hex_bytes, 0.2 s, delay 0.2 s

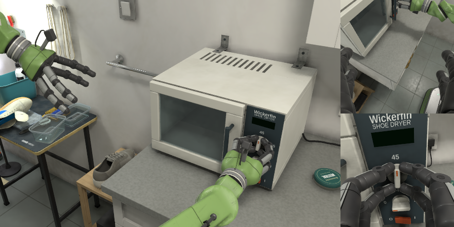R 224 505 723, 53 0 85, 84 8 -53, 5, tips 18 -10 145, 18 10 145, -18 10 145, -18 -10 145. L -228 362 760, 79 61 -7, -9 0 -100, 126, tips 18 74 147, 18 -74 147, -18 -74 147, -18 74 147. Camera 1559, 0 49 87, 100 0 0

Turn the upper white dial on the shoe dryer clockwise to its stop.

8008008007FA7FAC26FFF800800800800800800800800800800800800800800800800800800000800800800800800800800800800800800800
